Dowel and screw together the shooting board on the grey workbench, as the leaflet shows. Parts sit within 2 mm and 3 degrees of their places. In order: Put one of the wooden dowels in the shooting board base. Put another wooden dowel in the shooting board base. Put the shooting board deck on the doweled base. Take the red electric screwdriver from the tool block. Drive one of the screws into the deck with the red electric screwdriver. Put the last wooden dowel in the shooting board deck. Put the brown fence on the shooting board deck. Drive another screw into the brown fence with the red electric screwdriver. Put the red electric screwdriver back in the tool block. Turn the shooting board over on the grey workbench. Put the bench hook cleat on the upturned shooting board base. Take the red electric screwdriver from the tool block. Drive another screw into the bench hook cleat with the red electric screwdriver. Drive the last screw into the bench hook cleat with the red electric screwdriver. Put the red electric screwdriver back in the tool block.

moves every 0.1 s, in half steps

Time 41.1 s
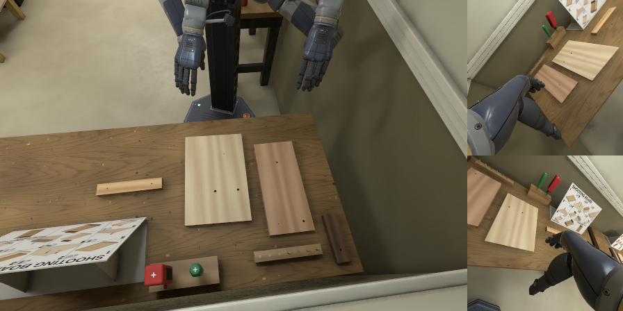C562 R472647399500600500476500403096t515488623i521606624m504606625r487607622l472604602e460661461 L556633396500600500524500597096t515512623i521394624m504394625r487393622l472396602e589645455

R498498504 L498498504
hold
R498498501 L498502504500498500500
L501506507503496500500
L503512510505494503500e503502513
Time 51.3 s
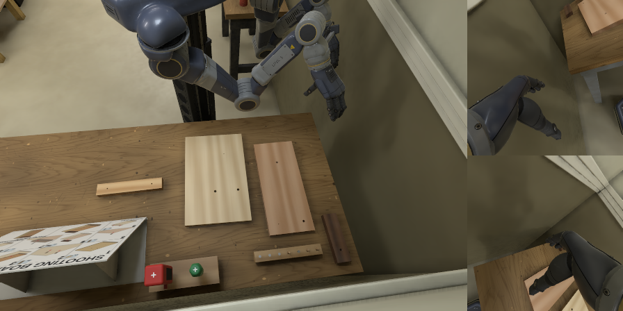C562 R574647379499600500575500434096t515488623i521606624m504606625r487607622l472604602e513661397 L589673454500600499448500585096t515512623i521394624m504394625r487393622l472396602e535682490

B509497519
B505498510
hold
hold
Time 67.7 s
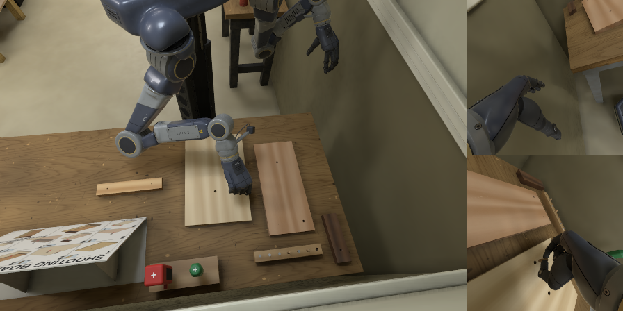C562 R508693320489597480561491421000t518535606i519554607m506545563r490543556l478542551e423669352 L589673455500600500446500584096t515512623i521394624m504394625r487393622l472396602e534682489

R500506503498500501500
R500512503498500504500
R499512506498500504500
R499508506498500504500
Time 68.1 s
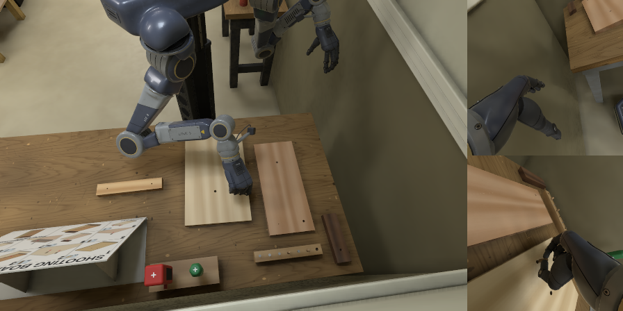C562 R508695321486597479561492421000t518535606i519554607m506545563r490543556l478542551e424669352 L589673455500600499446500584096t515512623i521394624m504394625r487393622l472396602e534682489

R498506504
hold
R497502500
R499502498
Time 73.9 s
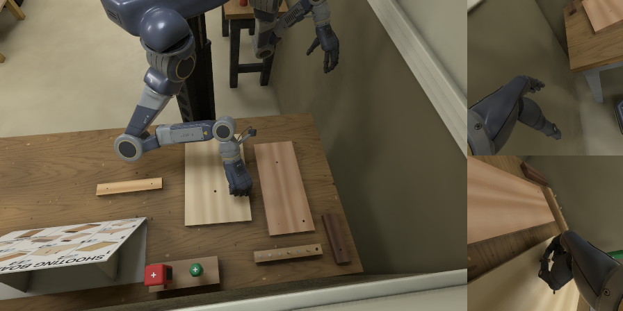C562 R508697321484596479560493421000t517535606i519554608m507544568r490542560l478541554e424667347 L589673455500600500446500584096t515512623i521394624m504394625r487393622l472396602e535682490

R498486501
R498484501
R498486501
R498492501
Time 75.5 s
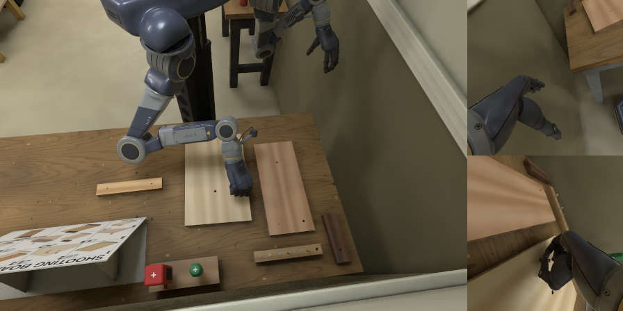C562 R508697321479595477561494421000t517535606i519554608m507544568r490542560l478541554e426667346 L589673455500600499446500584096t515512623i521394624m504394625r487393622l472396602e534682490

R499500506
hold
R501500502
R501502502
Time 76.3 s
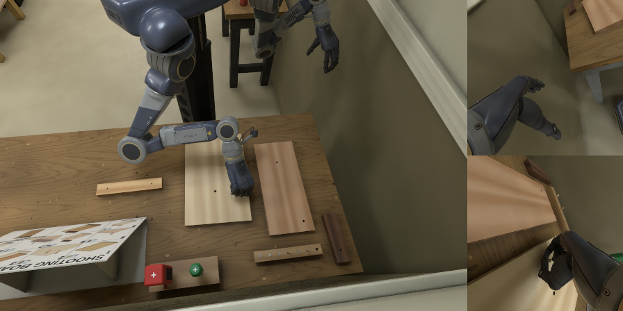C562 R509698321479595477561495421000t517535606i519554608m507544568r490542560l478541554e426668346 L589673455500600499446500584096t515512623i521394624m504394625r487393622l472396602e535682490

hold
hold
R498498501
R498494501
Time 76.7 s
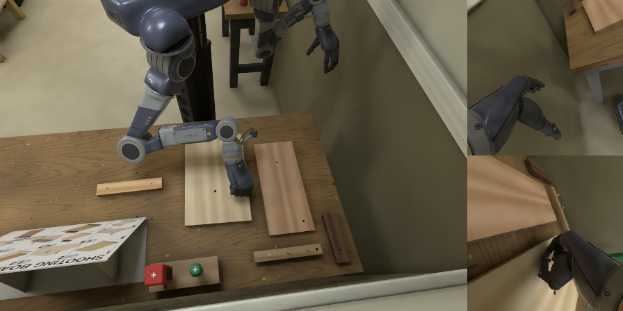C562 R508698321479595477561494421000t517535606i519554608m507544568r490542560l478541554e426667346 L589673455500600499446500584096t515512623i521394624m504394625r487393622l472396602e535682490

hold
hold
hold
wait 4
R498492501
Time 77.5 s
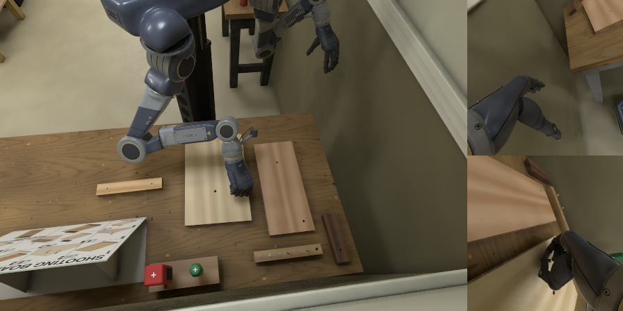C562 R508698321479595477561494421000t517535606i519554608m507544568r490542560l478541554e426667346 L589673455500600500446500584096t515512623i521394624m504394625r487393622l472396602e535682490

R498486501500502500500
R498486501
R496488501
R496492501
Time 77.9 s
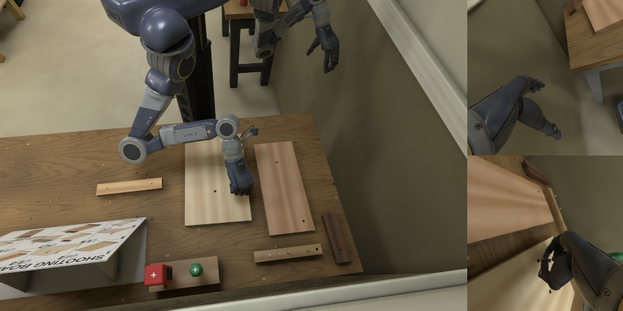C562 R508695321479595477561494421000t517535606i519554608m507544568r490542560l478541554e427668346 L589673455500600499446500584096t515512623i521394624m504394625r487393622l472396602e535682490

hold
R498498501
hold
R498500501
R498504501
R498510501499500498500
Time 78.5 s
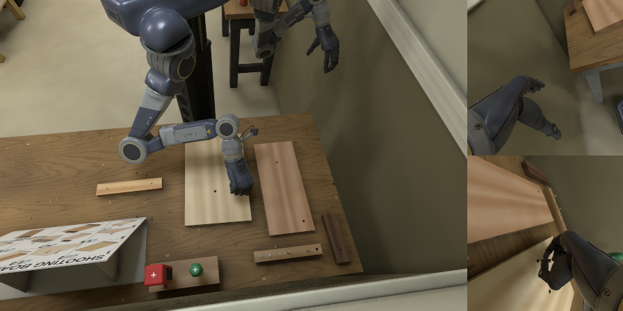C562 R508695321479595477561495421000t517535606i519554608m507544568r490542560l478541554e427668346 L589673455500600499446500584096t515512623i521394624m504394625r487393622l472396602e535682490

R498510501
R498506501499500498500
R498504501499500498500
R497504500
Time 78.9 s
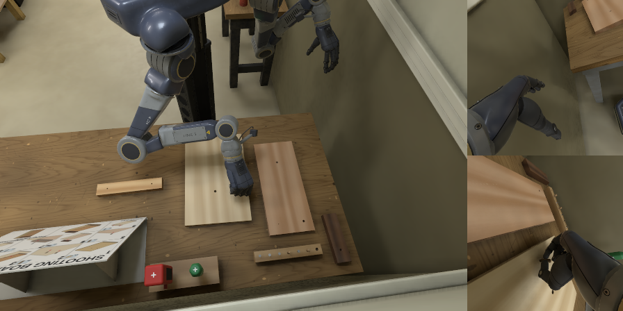C562 R508697321480595477561493421000t517535606i519554608m507544568r490542560l478541554e426668346 L589673455500600499446500584096t515512623i521394624m504394625r487393622l472396602e535682490

hold
R497500503
R498500504
Rt501502500
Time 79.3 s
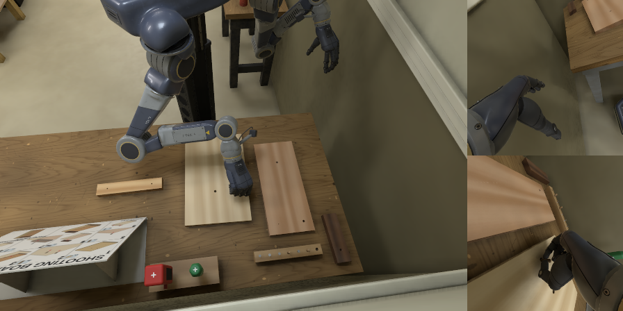C562 R508698321480595477561493421000t517535606i519554608m507544568r490542560l478541554e425667346 L589673455500600500446500584096t515512623i521394624m504394625r487393622l472396602e535682490

R503500503
R503500503
R501500502
R502500499
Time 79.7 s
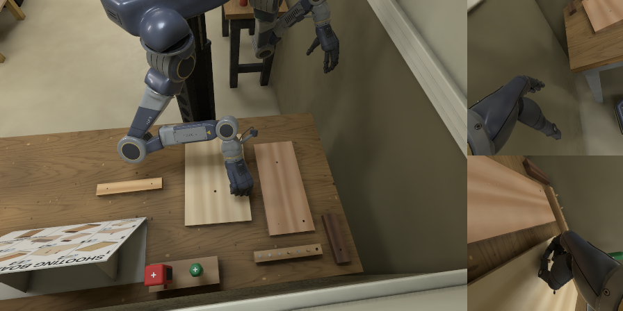C562 R508698321480595477561493421000t518535606i519553608m507544568r490542560l478541554e426668346 L589673455500600500446500584096t515512623i521394624m504394625r487393622l472396602e535682490

hold
R499500498
hold
R496502498
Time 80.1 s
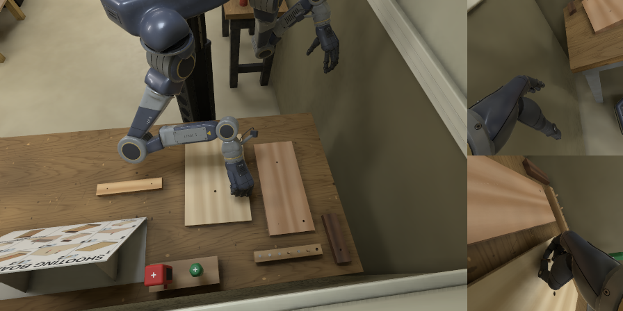C562 R509698321480595477561493421000t518535607i519553608m507544568r490542560l478541554e426668346 L589673455500600499446500584096t515512623i521394624m504394625r487393622l472396602e535682490

R496504501
R495504504
R497502503
hold
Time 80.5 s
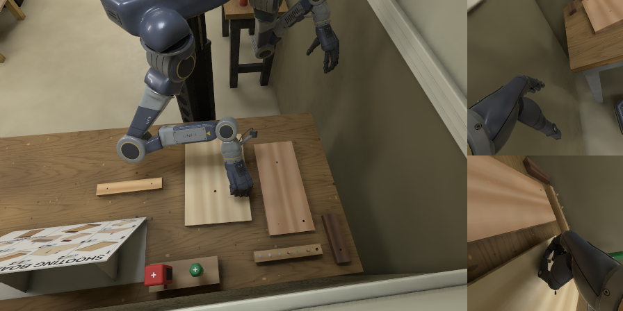C562 R508699321480595477561493421000t518535607i519553608m507544568r490542560l478541554e425667347 L589673455500600499446500584096t515512623i521394624m504394625r487393622l472396602e535682490

R498498501
R498494501
R498494501
hold
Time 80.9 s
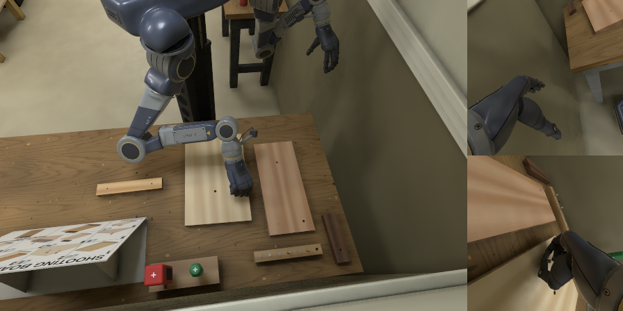C562 R508698321480595477561493421000t518535607i519553608m507544568r490542560l478541554e426668346 L589673455500600499446500584096t515512623i521394624m504394625r487393622l472396602e535682490

hold
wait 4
R498492501
R498486501
R497484503
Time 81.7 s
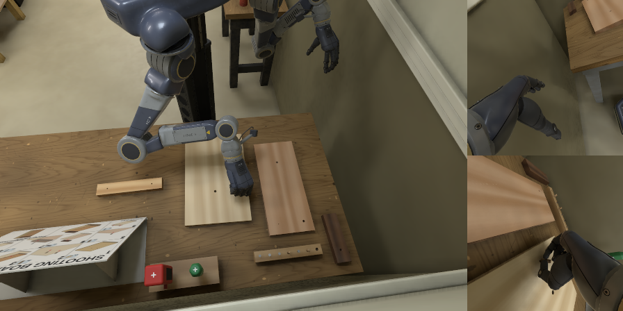C562 R508697321480595476561493421000t518535607i519553608m507544568r490542560l478541554e426668346 L589673455500600500446500584096t515512623i521394624m504394625r487393622l472396602e535682490

R497486503
R498490501
R498496501
hold
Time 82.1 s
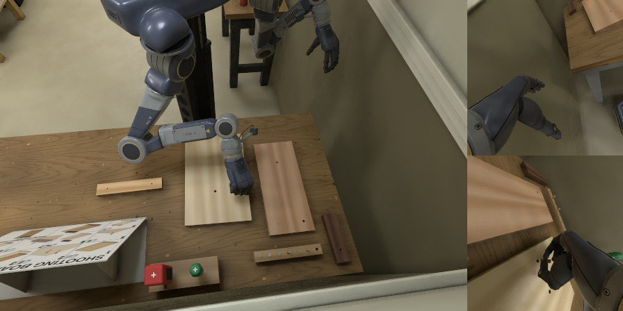C562 R508695321480595477561493421000t518535607i519553608m507544568r490542560l478541554e426668346 L589673455500600499446500584096t515512623i521394624m504394625r487393622l472396602e535682490

hold
R498504501498500501500
R498510501495500504500
R500510503
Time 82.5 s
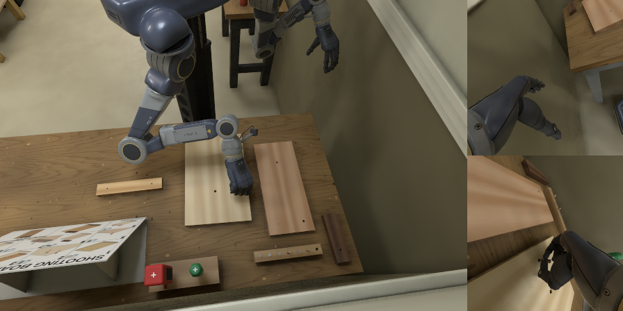C562 R508696321479595475561493421000t518535607i519553608m507544568r490542560l478541554e427668346 L589673455500600499446500584096t515512623i521394624m504394625r487393622l472396602e535682490

R498508501497500503500
hold
R496504501
R495502504
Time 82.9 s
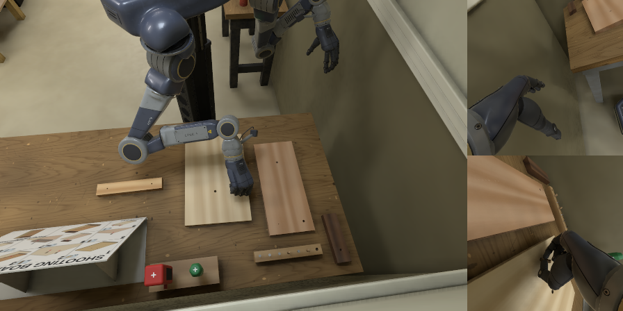C562 R508697321478594474561493421000t518535607i519553608m507544568r490542560l478541554e427668346 L589673455500600500446500584096t515512623i521394624m504394625r487393622l472396602e535682490

R498500504
hold
R503500503t499503498
R504500502
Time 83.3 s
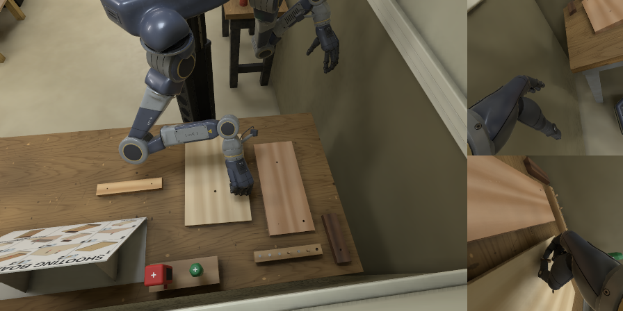C562 R508697321478594474561492421000t518535607i519553608m507544568r490542560l478541554e427668346 L589673455500600499446500584096t515512623i521394624m504394625r487393622l472396602e535682490

R502500499
R500500497
R499500496
hold
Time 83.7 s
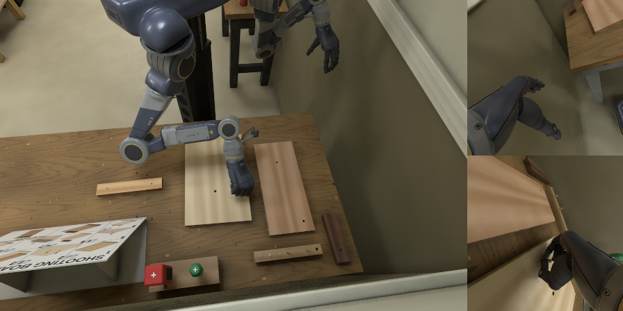C562 R509698320478594474561493421000t517535606i519553608m507544568r490542560l478541554e427668346 L589673455500600499446500584096t515512623i521394624m504394625r487393622l472396602e535682490

R496500498
R494500499
R494502499
R494500502
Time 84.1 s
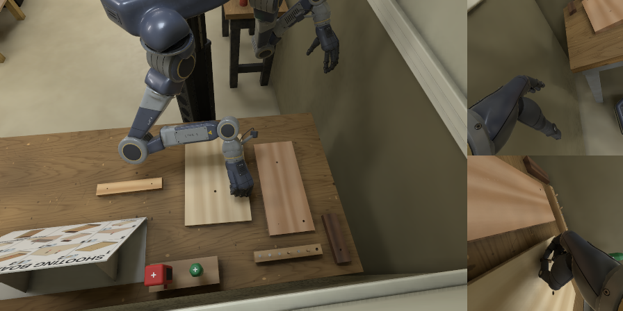C562 R508698320478594474561492421000t517536606i519553608m507544568r490542560l478541554e427668346 L589673455500600499446500584096t515512623i521394624m504394625r487393622l472396602e534682490

R495500504
R498502504
R503504503
hold
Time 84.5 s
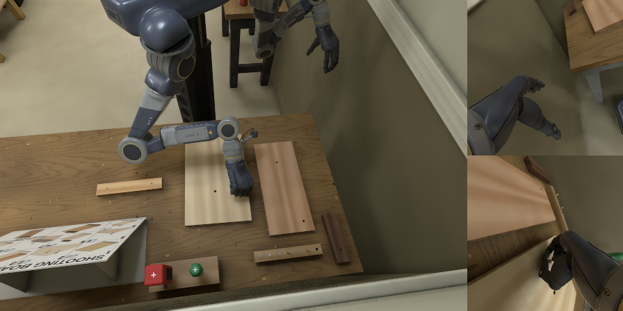C562 R508699321478594474561493421000t517536606i519553608m507544568r490542560l478541554e427668346 L589673455500600499446500584096t515512623i521394624m504394625r487393622l472396602e535682490

R498502501
R498498501
R500494503
hold
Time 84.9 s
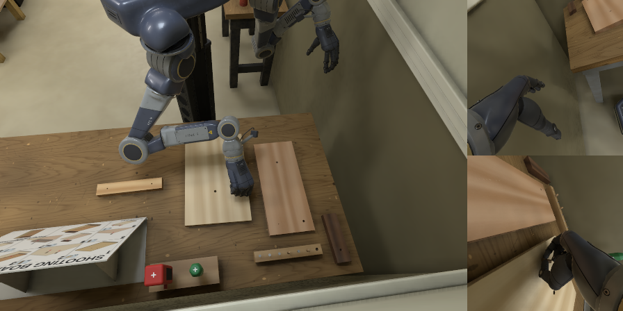C562 R508698321478594474561493421000t517536606i519553608m507544568r490542560l478541554e427668346 L589673455500600500446500584096t515512623i521394624m504394625r487393622l472396602e535682490

hold
hold
hold
Rt501502500
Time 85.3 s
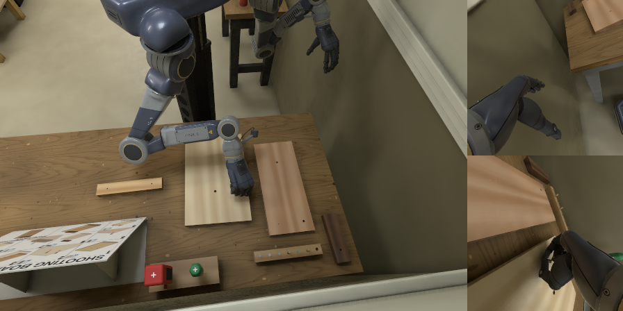C562 R508698321478594474561492421000t517536606i519553608m507544568r490542560l478541554e427668346 L589673455500600500446500584096t515512623i521394624m504394625r487393622l472396602e534682490

hold
hold
R497492500
R497486500
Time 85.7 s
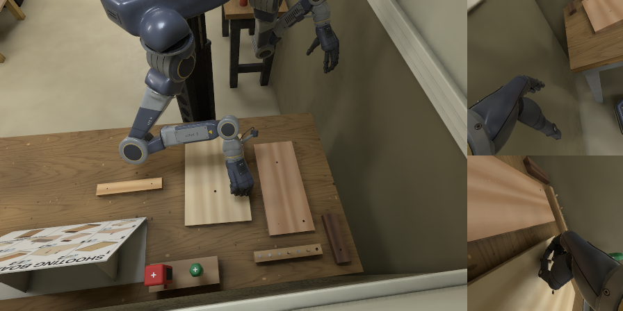C562 R508697321478594474561493421000t517536606i519553608m507544568r490542560l478541554e427668346 L589673455500600499446500584096t515512623i521394624m504394625r487393622l472396602e535682490

R497484503
R497484503
hold
hold
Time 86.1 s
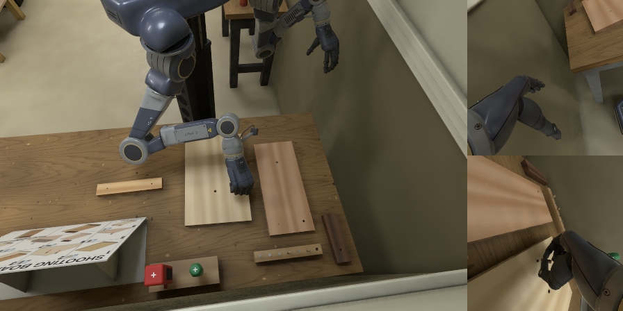C562 R508695321478594474561492421000t517536606i519553608m507544568r490542560l478541554e427668345 L589673455500600499446500584096t515512623i521394624m504394625r487393622l472396602e535682490

hold
L493500485500504500500e503504485
L488500466500506500500e505506472
L484502446500510500500
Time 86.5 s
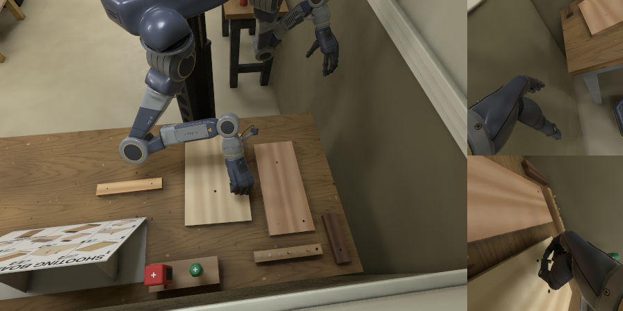C562 R508695321478594474561492421000t517536606i519553608m507544568r490542560l478541554e427668345 L588673450500600500449500586096t515512623i521394624m504394625r487393622l472396602e535683487

L479504427500514500500
L476506411500518500500
L472504401499520498500e526498497
L470504398499520498500e537492503
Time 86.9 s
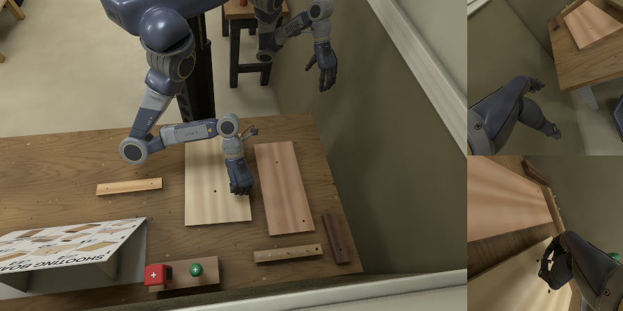C562 R508695321478594474561492421000t517536606i519553608m507544568r490542560l478541554e427668345 L583674429500600500461500592096t515512623i521394624m504394625r487393622l472396602e539683484

L467506397499520498500e550490500
L468508399499520498500e558488491
L472508401497520500500
L474506400498518501500
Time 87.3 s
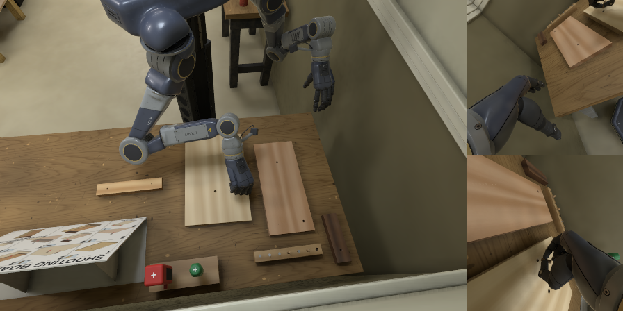C562 R508695321478594474561492421000t517536606i519553608m507544568r490542560l478541554e427668345 L577676407500600500476500597096t515512623i521394624m504394625r487393622l472396602e552680483

L473506398498518501500
L471504396497520500500
L473502395497520500500
L473502398497520500500
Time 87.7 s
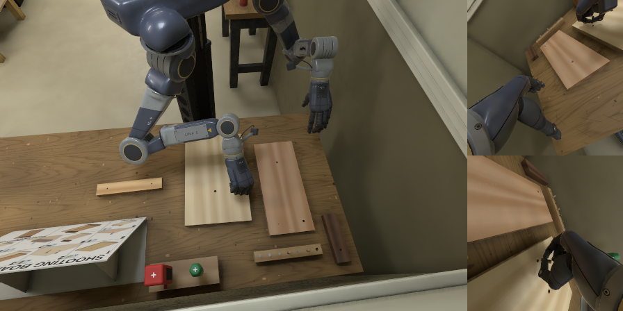C562 R508695321478594474561492421000t517536606i519553608m507544568r490542560l478541554e427668345 L571677383500600501491499600096t515512623i521394624m504394625r487393622l472396602e569674472

L471504399497520500500
L474506400497520500500
L476506398497520500500
L476502398497518500500
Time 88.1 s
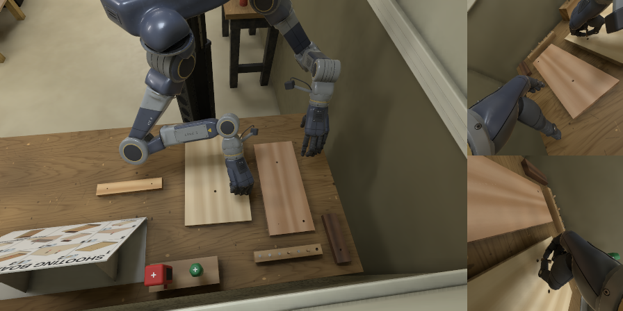C562 R508695321478594474561492421000t517536606i519553608m507544568r490542560l478541554e427668345 L565679361500600501507499600096t515512623i521394624m504394625r487393622l472396602e578667455

L476500398497518500500
L473502398497520500500
L473504398498520501500
L474504397498520501500
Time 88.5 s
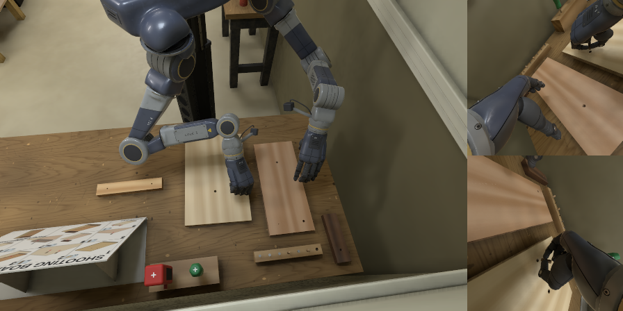C562 R508695321478594474561492421000t517536606i519553608m507544568r490542560l478541554e427668345 L559680338500600501522499598096t515512623i521394624m504394625r487393622l472396602e580658436

R500498503 L476504395497520500500
L475502401497518500500
L479502411497516500500
L484502430497512500500
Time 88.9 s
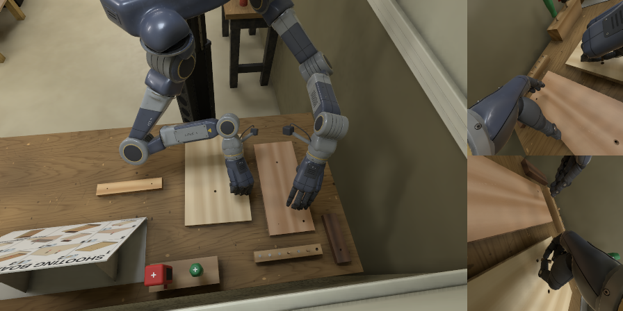C562 R508695321478594474561492421000t517536606i519553608m507544568r490542560l478541554e427668345 L554681317500600501535499594096t515512623i521394624m504394625r487393622l472396602e574648417

L489500449497510500500
L494498468497506500500
L499498483497504500500
L499498493
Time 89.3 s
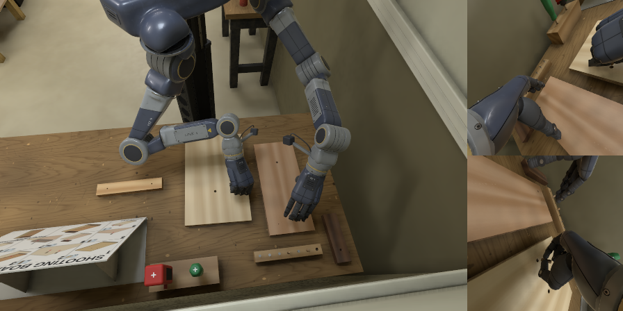C562 R508695321478594474561492421000t517536606i519553608m507544568r490542560l478541554e427668345 L552682310500600501540499592096t515512623i521394624m504394625r487393622l472396602e569643409

hold
hold
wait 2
L501498504
L504498505
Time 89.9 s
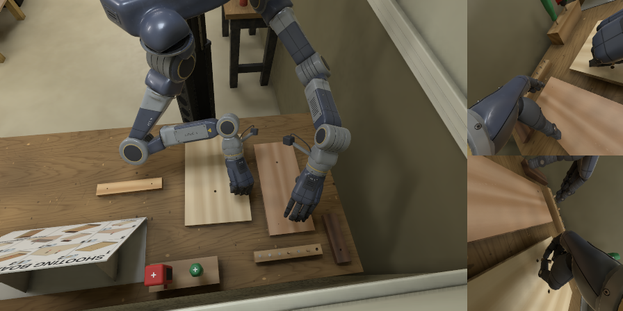C562 R508695321478594474561492421000t517536606i519553608m507544568r490542560l478541554e427668345 L553681310500600500539500592096t515512623i521394624m504394625r487393622l472396602e568643409

L505498506
Le507496502
hold
R500498503499498498500
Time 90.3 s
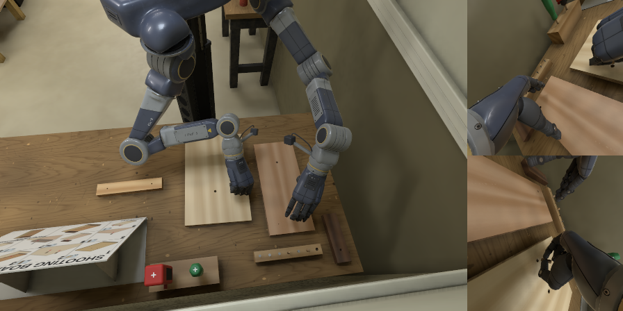C562 R508695321478594474561492421000t517536606i519553608m507544568r490542560l478541554e427668345 L553681310500600500539500592096t515512623i521394624m504394625r487393622l472396602e570642409

L497498503
R500500503498500504500
R503504503496498514500
R503506503494496521500
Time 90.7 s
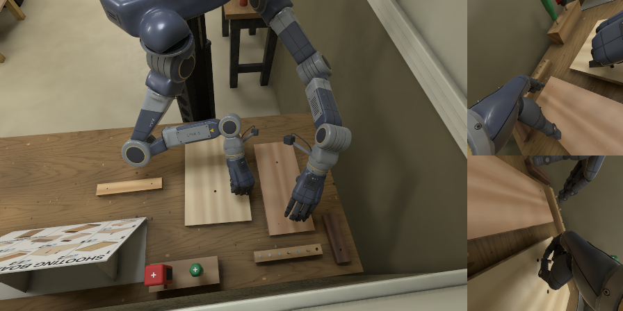C562 R508695321474593472562494422000t517536606i519553608m507544568r490542560l478541554e429668344 L553681310500600500539500592096t515512623i521394624m504394625r487393622l472396602e569642409

R503508503491498523500
R503506503492498522500
R503504503494498518500
R501502504495498509500
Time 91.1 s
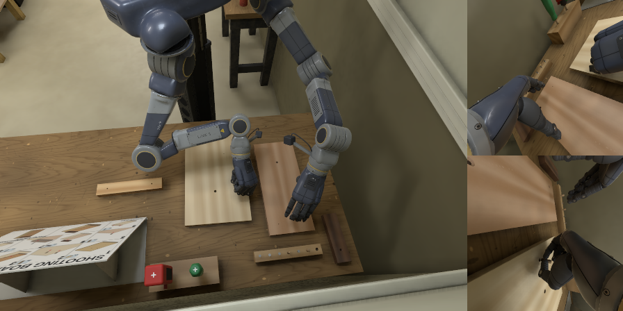C562 R508697320460585466564500424000t517536606i519553608m507544568r490542560l478541554e437669341 L553681310500600500539500592096t515512623i521394624m504394625r487393622l472396602e569642409

hold
hold
R498502501
R498504501
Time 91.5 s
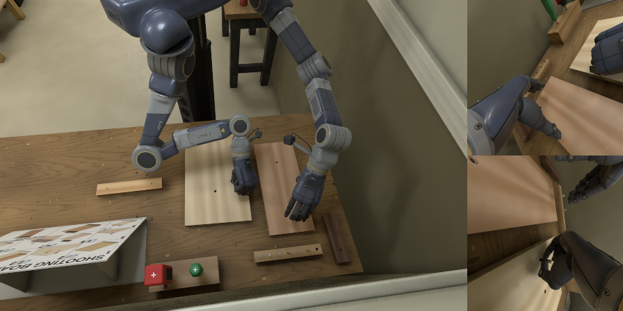C562 R508697320460585465565499424000t517536606i519553608m507544568r490542560l478541554e437669341 L553681310500600500539500592096t515512623i521394624m504394625r487393622l472396602e569642409

hold
R500502503
R500502503
R501502502
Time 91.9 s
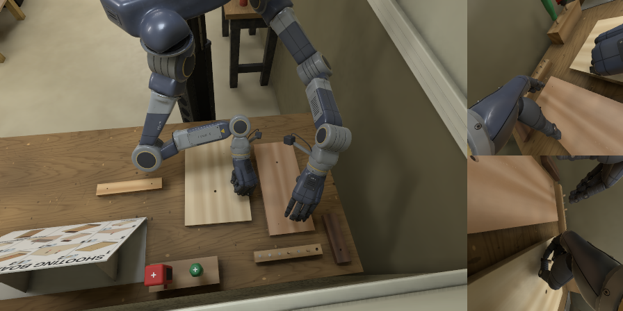C562 R508698320460585465565499424000t517536606i519553608m507544568r490542560l478541554e437669341 L553681310500600500539500592096t515512623i521394624m504394625r487393622l472396602e569642409

hold
R501502504
hold
hold
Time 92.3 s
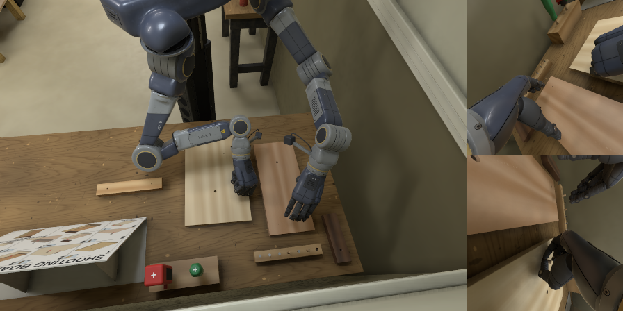C562 R508698320460585465565499424000t517536606i519553608m507544568r490542560l478541554e437669341 L553681310500600500539500592096t515512623i521394624m504394625r487393622l472396602e569642409

R501502504
hold
hold
Rt500503499
Rt500503498m500500499r500500499
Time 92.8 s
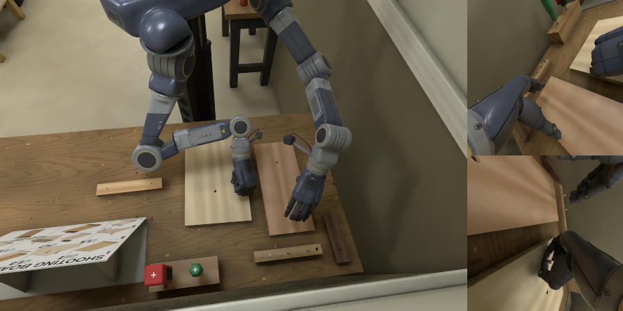C562 R508698320460585465565499424000t517536606i519553608m507544568r490542560l478541554e437669341 L553681310500600500539500592096t515512623i521394624m504394625r487393622l472396602e569642409

Rt501504498i501496498m500500498l500500499
Rm500500497r500501498l500500498
Rt500505498r500501498l500501498
Rm500501498r500501498l500501498
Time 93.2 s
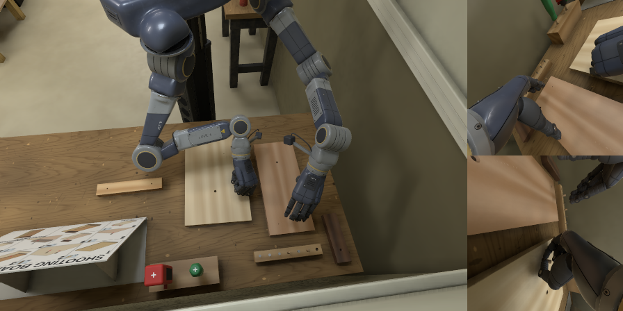C562 R508698320460585465565499424000t518536606i519553608m507544565r490542558l478541553e437669341 L553681310500600500539500592096t515512623i521394624m504394625r487393622l472396602e569642409

Rm500501498r499501498
hold
R500502503505500496500
R500500503509500492500
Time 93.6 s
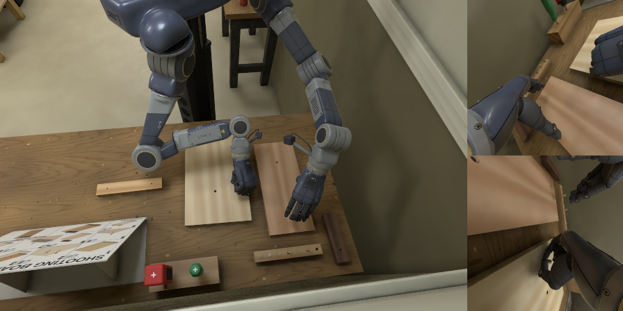C562 R508698320461586466564499424000t517536606i519553608m507545563r489543556l478542551e436669341 L553681310500600500539500592096t515512623i521394624m504394625r487393622l472396602e569642409

R500500503511500488500
R498500501510500487500
R500500503508498488500
R500500503510498490500
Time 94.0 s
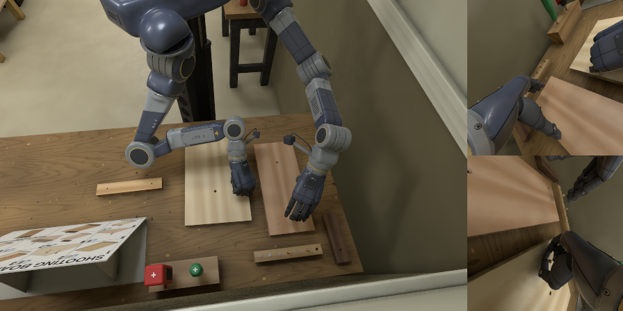C562 R508698321469591473565499424000t517536606i519553608m507545563r489543556l478542551e431669344 L553681310500600500539500592096t515512623i521394624m504394625r487393622l472396602e569642409

R500500503511500488500t501504498
R500500503511500488500
R500500503510500487500
R500500503508500488500
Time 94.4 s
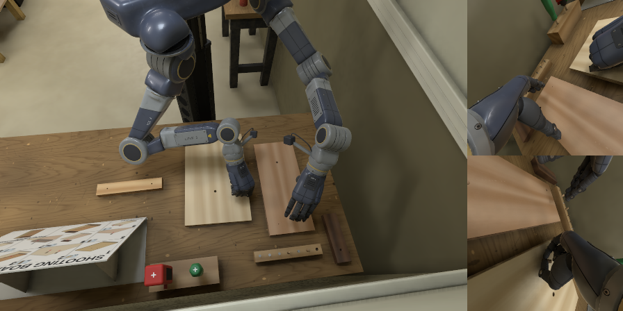C562 R509699321478596481565500424000t517536606i519553608m507545563r489543556l478542551e426668346 L553681310500600500539500592096t515512623i521394624m504394625r487393622l472396602e569642409

R500500503505500493500
hold
Rm500500501
hold
Rt501505498
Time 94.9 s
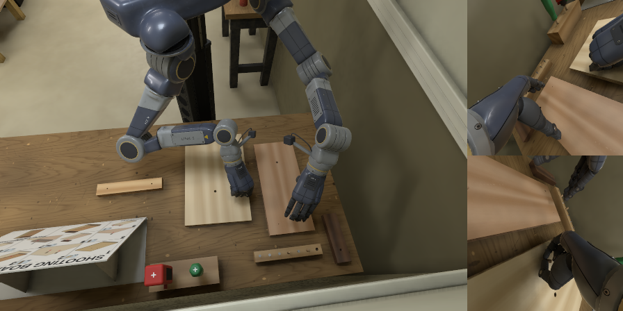C562 R509699321481597483565500424000t517536606i519553608m507545564r489543556l478542551e425668347 L553681310500600500539500592096t515512623i521394624m504394625r487393622l472396602e570642409

Rm500500499
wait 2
R500496503t500502499i500498499
R500494503t500500499i500499500m500500501
R500490503t500498500i500502500
